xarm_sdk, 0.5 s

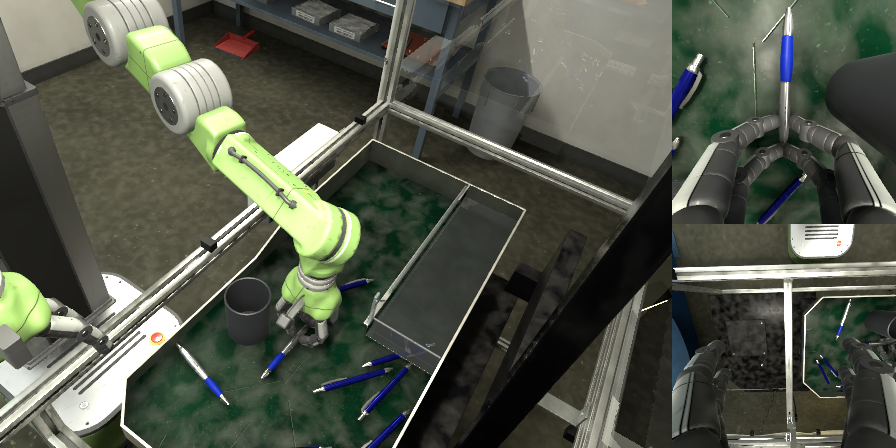R 573 -276 1108, 0 0 -100, 0 100 0, 126, tips 18 -74 147, 18 74 147, -18 74 147, -18 -74 147. L 667 87 852, -7 0 -100, -100 -1 7, 7, tips 18 11 146, 18 -12 147, -18 -5 145, -18 5 145. Camera 906 -329 1593, -32 63 -71, 83 54 11
right.set_servo_cartesian([572.7, -275.8, 1108.0, 179.9, -0.1, 180.0])
right.set_gripper_position(850)
right.move_thumb(18.4, -73.8, 146.7)
right.move_index(18.4, 73.6, 146.7)
right.move_middle(-18.4, 73.6, 146.7)
right.move_ring(-18.4, -73.6, 146.7)
left.set_servo_cartesian([667.2, 87.1, 851.8, 176.0, -0.1, -89.6])
left.set_gripper_position(49)
left.move_thumb(18.5, 11.4, 146.2)
left.move_index(18.4, -11.9, 146.5)
left.move_middle(-18.4, -5.5, 145.2)
left.move_ring(-18.4, 4.7, 144.9)

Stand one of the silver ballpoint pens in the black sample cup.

right.set_servo_cartesian([572.7, -275.7, 1108.0, 180.0, -0.1, 180.0])
left.set_servo_cartesian([668.5, 85.9, 867.8, 176.0, -0.1, -89.6])
left.set_gripper_position(0)
left.move_thumb(18.4, 5.5, 143.6)
left.move_index(18.4, -2.9, 142.5)
left.move_middle(-18.4, -0.4, 143.2)
left.move_ring(-18.4, 0.8, 143.1)
